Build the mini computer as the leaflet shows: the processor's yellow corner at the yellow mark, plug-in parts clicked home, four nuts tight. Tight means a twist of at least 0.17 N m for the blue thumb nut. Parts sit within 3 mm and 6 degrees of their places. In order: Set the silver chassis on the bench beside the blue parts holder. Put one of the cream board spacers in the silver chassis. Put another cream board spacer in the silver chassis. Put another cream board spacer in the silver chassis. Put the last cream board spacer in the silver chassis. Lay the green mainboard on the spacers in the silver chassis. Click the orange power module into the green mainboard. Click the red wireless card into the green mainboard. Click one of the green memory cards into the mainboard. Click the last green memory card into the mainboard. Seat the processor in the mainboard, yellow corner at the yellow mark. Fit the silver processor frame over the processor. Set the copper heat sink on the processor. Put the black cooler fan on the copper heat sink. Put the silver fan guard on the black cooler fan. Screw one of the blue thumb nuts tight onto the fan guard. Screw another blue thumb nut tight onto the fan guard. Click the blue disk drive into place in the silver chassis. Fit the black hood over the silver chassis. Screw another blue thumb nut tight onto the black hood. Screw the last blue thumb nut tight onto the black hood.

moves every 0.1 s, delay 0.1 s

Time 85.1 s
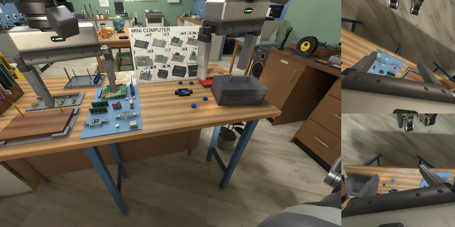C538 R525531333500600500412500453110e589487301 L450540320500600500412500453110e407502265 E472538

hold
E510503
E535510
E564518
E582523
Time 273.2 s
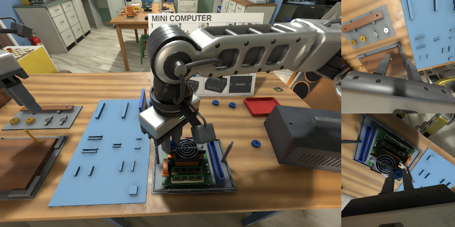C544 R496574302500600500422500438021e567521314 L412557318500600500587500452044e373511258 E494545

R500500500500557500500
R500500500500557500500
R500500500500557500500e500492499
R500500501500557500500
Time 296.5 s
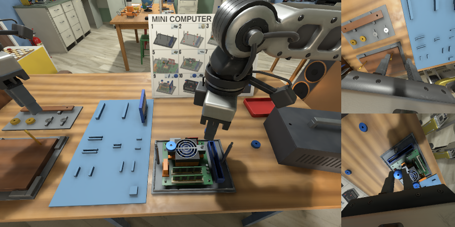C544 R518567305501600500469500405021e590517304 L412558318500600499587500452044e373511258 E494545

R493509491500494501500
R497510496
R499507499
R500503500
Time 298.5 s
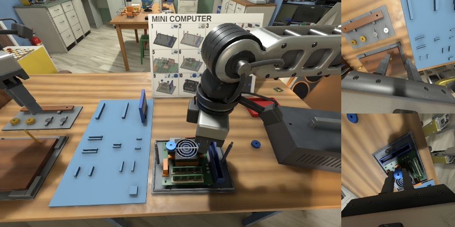C544 R515573302500600500476500403021e587520307 L412557318500600499587500452044e373511258 E494545

R500501500500543500500
R500501500500554500500e499493499
R500500500500556500500
R500500500500557500500
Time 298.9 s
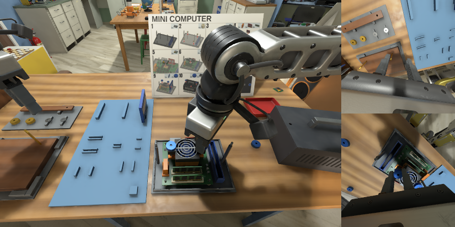C544 R515574302500600500431500428021e587519306 L412557318500600499587500452044e373511258 E494545

R500500500500557500500
R500500500500556500500e500494499
R500500500500556500500
R501500500500556500500
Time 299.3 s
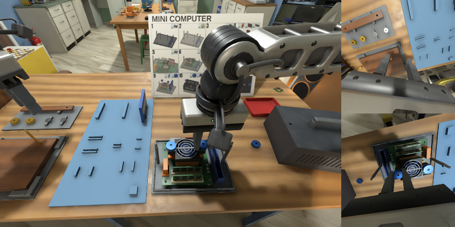C544 R515574302500600500400500503021e587517306 L412557318500600499587500452044e373511258 E494545

R501500500500556500500e502493498
R501500500500556500500
R501500500500557500500
R501501500500557500500
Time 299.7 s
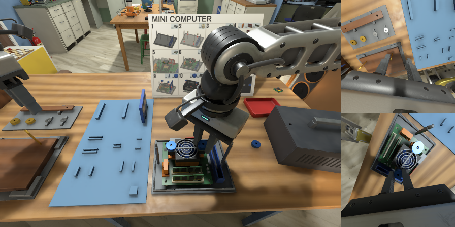C544 R515574302500600500434500575021e587515306 L412558318500600499587500452044e374511258 E494545

R501501500500556500500e501493498
R501500500500556500500
R501500500500556500500
R501500500500556500500
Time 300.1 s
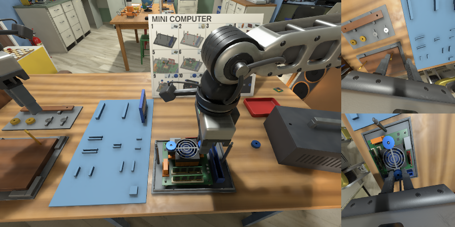C544 R515574303499600500511500599021e587512305 L412558318500600499587500452044e374511258 E494545

R501500500500556500500e500491498
R501500500500557500500
R501501500500557500500
R501501500500556500500
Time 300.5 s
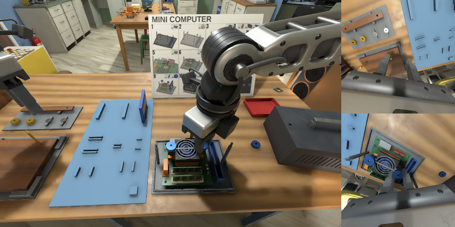C544 R515574303499600501581500559021e587510304 L412558318500600500587500452044e374512258 E494545

R501501500500556500500e499491497
R501501500500556500500
R501501500500556500500
R501501500500556500500
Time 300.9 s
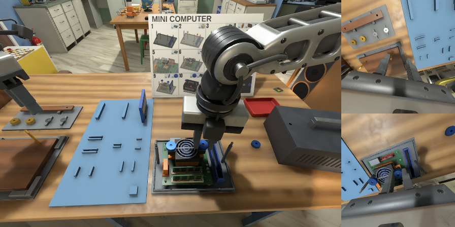C544 R515574303500600501598500480021e586506303 L412558318500600499587500452044e374511258 E494545

R501501500500553500500e498491498
R501501500500534500500
hold
hold
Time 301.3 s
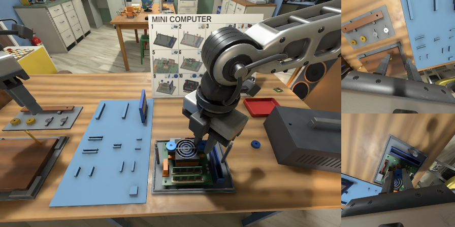C544 R515574303501600501563500422021e585504303 L412558318500600500587500451044e374511258 E494545

hold
R500501500500500500514
R501501500500500500509
hold
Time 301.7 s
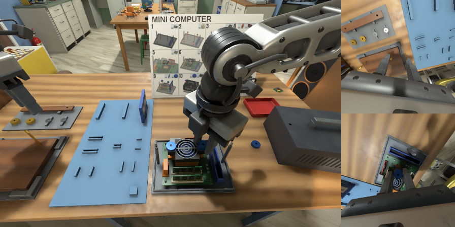C544 R515575303501600501561500421034e585503303 L412558318500600499587500452044e373511258 E494545

hold
R499499500500488500500
R499499500500467500500
R499500500500452500500
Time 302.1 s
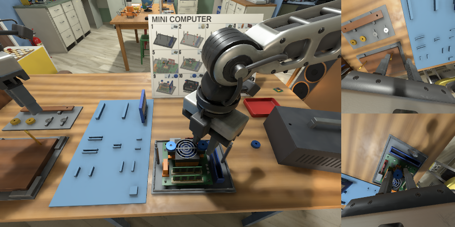C544 R515574303501600501571500429030e585504303 L412558318500600499587500452044e373512258 E494545

R500500500500448500500
R500500500500448500500e502506501
R500500500500447500500
R500500500500447500500
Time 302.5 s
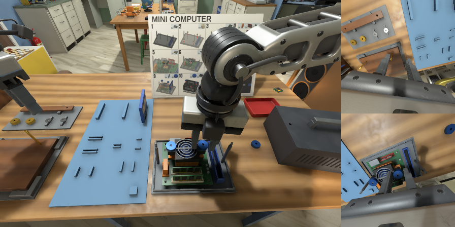C544 R515574303500600501600500498030e586507304 L412558318500600499587500452044e373511258 E494545

R500500501500447500500
R500500500500447500500e502504501
R500500499500447500500
R500500499500448500500
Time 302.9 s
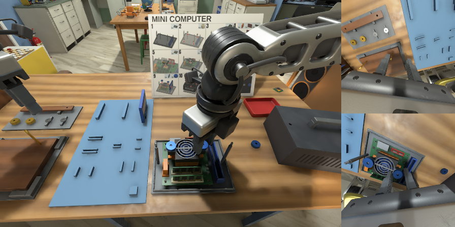C544 R515574303500600500573500569030e587510304 L412558318500600500587500452044e373511258 E494545

R500500500500448500500
R500500500500447500500e501505501
R500500500500447500500
R500500500500447500500
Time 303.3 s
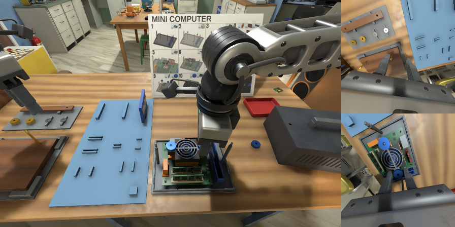C544 R515574303499600500504500600030e587513305 L412558318500600499587500452044e373511258 E494545

R501500500500447500500
R501500500500448500500e501503500
R500500500500448500500
R500500500500447500500
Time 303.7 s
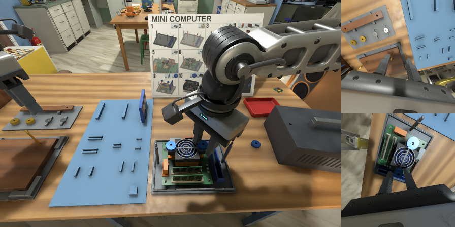C544 R515574302499600500433500574030e587515305 L412558318500600499587500452044e373511258 E494545

R500500500500447500500
R500500500500447500500e499503501
R500500500500447500500
R500500500500447499500
